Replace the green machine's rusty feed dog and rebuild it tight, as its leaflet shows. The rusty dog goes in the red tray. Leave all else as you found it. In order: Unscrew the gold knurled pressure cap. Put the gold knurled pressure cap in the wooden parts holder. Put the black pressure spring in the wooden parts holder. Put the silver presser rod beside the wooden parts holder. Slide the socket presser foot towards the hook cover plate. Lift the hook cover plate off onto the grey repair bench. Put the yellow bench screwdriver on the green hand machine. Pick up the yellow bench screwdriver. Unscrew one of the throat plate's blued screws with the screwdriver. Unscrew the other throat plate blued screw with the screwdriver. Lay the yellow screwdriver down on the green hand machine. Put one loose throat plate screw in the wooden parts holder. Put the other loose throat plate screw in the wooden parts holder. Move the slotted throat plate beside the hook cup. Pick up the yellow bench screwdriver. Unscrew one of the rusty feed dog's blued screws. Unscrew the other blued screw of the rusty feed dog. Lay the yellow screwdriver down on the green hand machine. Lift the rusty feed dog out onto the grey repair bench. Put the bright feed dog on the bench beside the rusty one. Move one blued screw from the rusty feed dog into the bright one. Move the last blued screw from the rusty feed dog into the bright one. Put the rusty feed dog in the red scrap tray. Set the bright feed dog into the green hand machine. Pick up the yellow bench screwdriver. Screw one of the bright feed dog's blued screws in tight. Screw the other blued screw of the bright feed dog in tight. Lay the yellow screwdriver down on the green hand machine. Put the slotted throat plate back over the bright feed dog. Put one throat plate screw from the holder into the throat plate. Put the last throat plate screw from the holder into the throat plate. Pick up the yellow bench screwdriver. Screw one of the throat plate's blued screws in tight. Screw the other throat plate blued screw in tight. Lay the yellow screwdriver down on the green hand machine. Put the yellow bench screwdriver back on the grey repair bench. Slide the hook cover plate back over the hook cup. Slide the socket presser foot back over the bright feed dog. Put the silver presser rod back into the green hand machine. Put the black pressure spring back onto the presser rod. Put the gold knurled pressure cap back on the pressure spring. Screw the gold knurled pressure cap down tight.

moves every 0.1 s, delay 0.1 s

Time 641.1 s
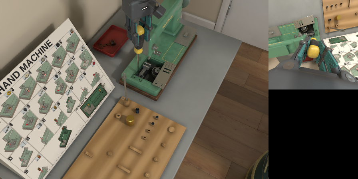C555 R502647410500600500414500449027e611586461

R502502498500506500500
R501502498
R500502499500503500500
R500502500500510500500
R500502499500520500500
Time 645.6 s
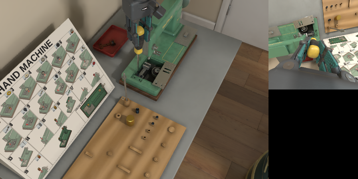C555 R502647410499600500414499449027e611587461

R501502499500507500500e501496498
R501502498500505500500
R501502499500503500500
R500502500500510500500
R500502499500520500500
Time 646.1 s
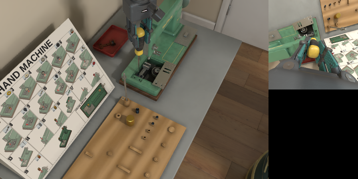C555 R502649410500600500408500461027e611586460

R500502499500534500500
R499502499500546499500
R499502499500550499500
R499502499500551499500
R499502500500552500500
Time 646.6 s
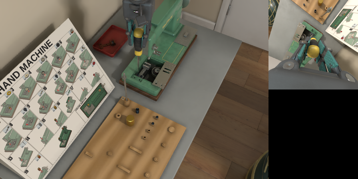C555 R502649409500600500409500542027e611581457

R499502501500551499500e502486490
R499502501500552499500
R500502501501552499500
R500502501501552499500
R500502502501553499500
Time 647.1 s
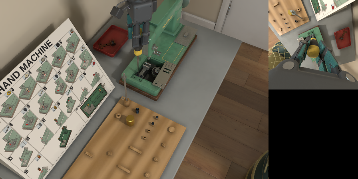C555 R501649410499600499487501599027e613574452

R501502502501554499500
R502503501502554499500
R502503501502554498500e502484482
R502503501501554498500
R502502501501551498500
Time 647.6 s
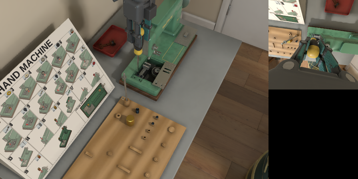C555 R502648411499600499572502569027e614567448

R502500501501530498500
R501497501501503498500
R500496498501475499500
R499496495501455500500e497510507
R499497496500447500500e497512510
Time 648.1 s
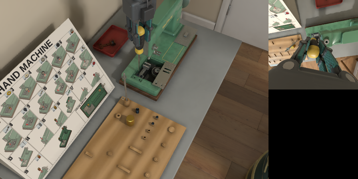C555 R502647410500600501572499570027e614566445

R499498499500447500500e498513514
R499499501499447501500
R500500500499448500500
R500500500500448500500
R501500500500449501500e499511510
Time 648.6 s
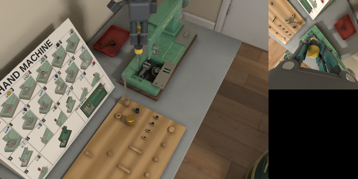C555 R502647410500600500479500598027e613574453

R501500500500449501500
R500499500500448500500
R500499500500449500500
R500500499500449500500
R500500500500448500500
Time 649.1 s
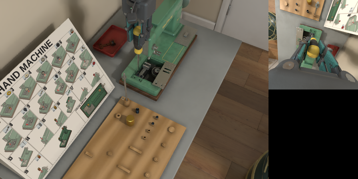C555 R502647410500600500406500535027e612581458

R500500500500449500500e498510506
R500500500500452500500
R500499500500460501500
R500500500500471500500
R501500500500482500500
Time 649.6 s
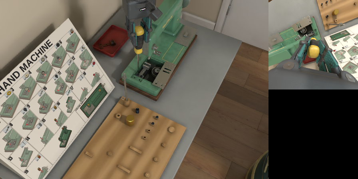C555 R502647410500600500410500457027e611586461

R500499499500490500500
hold
hold
hold
R501501499500503500500
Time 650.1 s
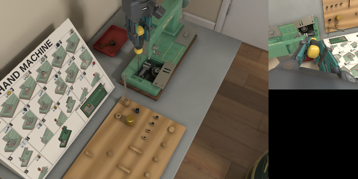C555 R502647410500600500414500449027e610587461

R501502498500506500500
R501503498
R500503499500503500500
R500502500500510500500
R500501500500520500500
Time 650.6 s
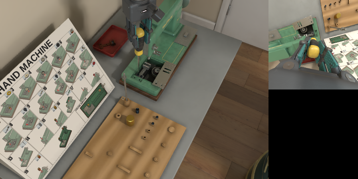C555 R502649410500600500408500460027e610586461

R500502499500534500500
R499502499500546500500
R499502499500551500500e502487492
R499502500500552499500
R499502501500552499500
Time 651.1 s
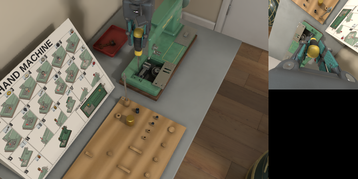C555 R502649409500600500409500542027e611581457

R499502501501552499500
R500502501501552499500
R500502501501552499500
R500502501501551499500e502485488
R500502501501551499500
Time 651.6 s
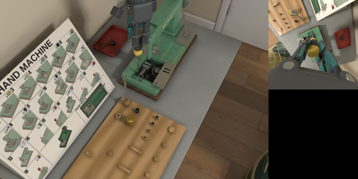C555 R501649410500600499487501599027e612574453

R501502501502551499500
R502502501502553499500
R502503502501554498500
R502503502501554498500e502485481
R503502501501552498500
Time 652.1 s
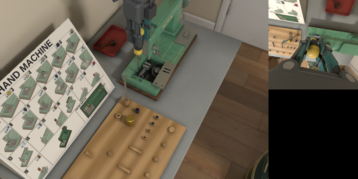C555 R502649411499600498577502563027e615566447

R502500500502533498500
R501497500502506498500
R499496498501478499500
R499495496500457500500
R499497497500447500500
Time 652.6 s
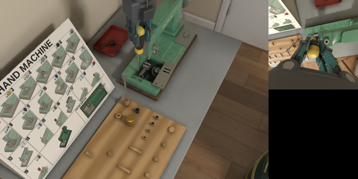C555 R502647410500600500574500567027e614566446

R499499499500446500500
R499500500499447500500e498513513
R500499500499448501500
R500499500500448501500
R500500500500449500500
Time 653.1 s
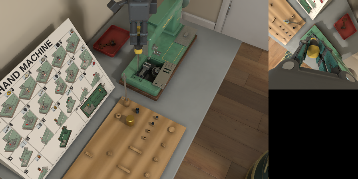C555 R502647410500600500481500598027e613574453

R500500500500449500500
R500500500500448501500
R501499500500448501500
R500500500500448500500e499510506
R500500500500449500500
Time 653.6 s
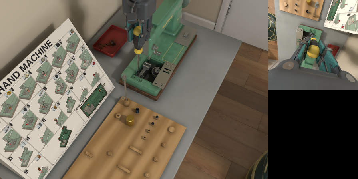C555 R502647410500600500407500537027e612581458

R500500499500449500500
R500500500500452500500
R500500500500460500500
R500500499500470500500
R501499499500480500500
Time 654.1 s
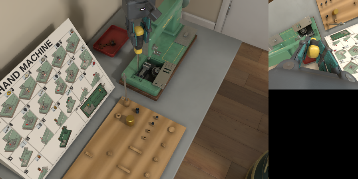C555 R502648410500600500409500458027e610587461

R500499500500490500500
R500500500500496500500
hold
hold
hold
R501501499500503500500
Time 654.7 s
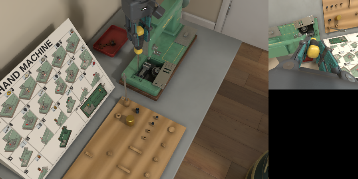C555 R502647410500600500414500449027e610587461

R501502498500506500500
R500502498
R500502499500503500500
R500502500500510500500
R500502500500519500500
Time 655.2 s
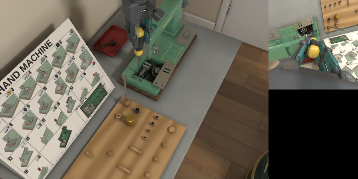C555 R502649410500600500410500457027e610587461

R500502500501531500500
R500502500501540500500
R499502500501544500500
R499502500501545499500e502489492
R499502500501545499500
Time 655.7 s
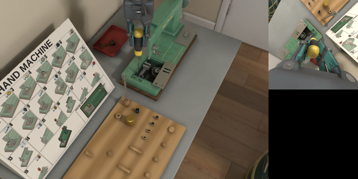C555 R502649410500600499403500523027e611583458

R500502500501545499500
R500502501501544500500
R500502501500544500500
R500502501501545499500e501487489
R500502500501544499500
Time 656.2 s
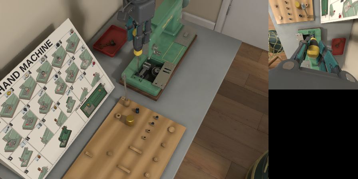C555 R501649410499600499454501589027e612577455

R500502500501544499500
R500502501501544499500
R501502502501544499500
R502502501501545499500
R502502501501544499500e502486486
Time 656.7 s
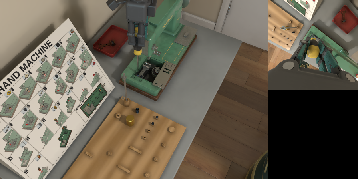C555 R502649411499600499537501593027e614570450

R502502501501544498500
R502502500501544498500
R502502500501541498500
R502500500501526498500
hold
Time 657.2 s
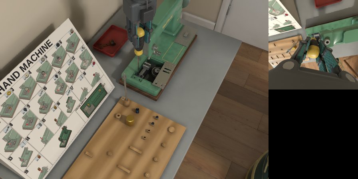C555 R502649411499600499592502539027e615564445

R501500500
R501500500501500498500
hold
R501497500501496498500
R501495500501489499500
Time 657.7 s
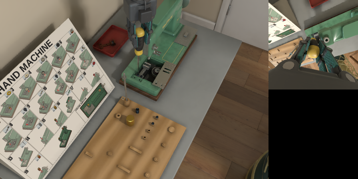C555 R502649411499600499593501537027e615564445

R500493498501471499500
R499495496501454499500
R498499497500447500500e497513511
R499499500499446501500
R500499500499447501500
